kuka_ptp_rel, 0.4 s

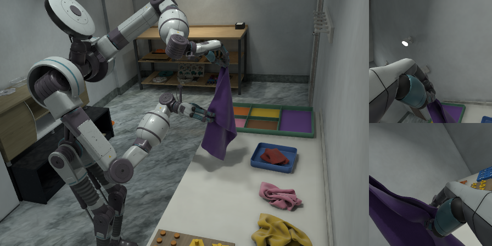R joints 46 10 -55 113 -52 -101 130, 699 11 305, 94 10 -33, 17 -96 21, 3, tips 25 48 152, 32 72 154, 6 70 154. L joints 140 21 -116 107 52 -102 114, 761 62 550, 47 34 -82, -66 -48 -58, 0, tips 24 -57 151, 30 -67 153, 6 -65 155. Torso joints 531. Base. Camera 917 -1452 1024, -21 87 -45, 98 20 -7

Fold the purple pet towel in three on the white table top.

R: PTP_REL {A1 -0.05, A2 0.79, A3 0.08, A4 0.82, A5 0.36, A6 0.24, A7 -1.33}
R: GRIP(0.0)
R: SET_thumb({thumb_x 0.0, thumb_y 1.2, thumb_z -0.1})
L: PTP_REL {A1 0.00, A2 -0.06, A3 0.01, A4 -0.03, A5 0.02, A6 -0.03, A7 0.00}
